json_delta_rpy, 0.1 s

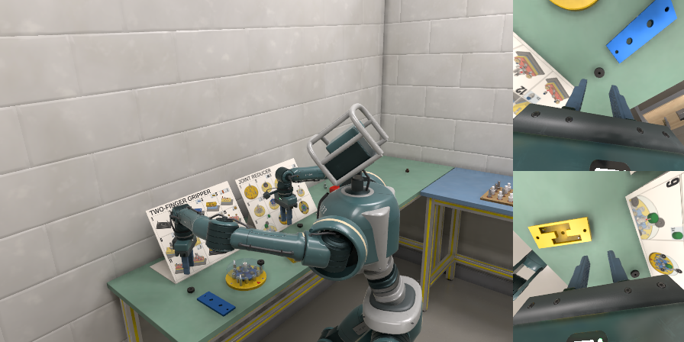R 385 -274 112, -1 -1 -100, 82 -57 0, 34. L 587 182 105, 0 0 -100, -30 95 0, 42. Base. Camera -203 1196 861, 42 -85 -31, -91 -42 -6

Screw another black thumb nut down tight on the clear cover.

{"right": {"position": {"x": -0.2, "y": -21.3, "z": -0.3}, "rotation": {"roll": 0.1, "pitch": -0.1, "yaw": 10.6}}, "left": {"position": {"x": -0.1, "y": 1.1, "z": -6.4}, "rotation": {"roll": 0.0, "pitch": 0.0, "yaw": 1.6}}}
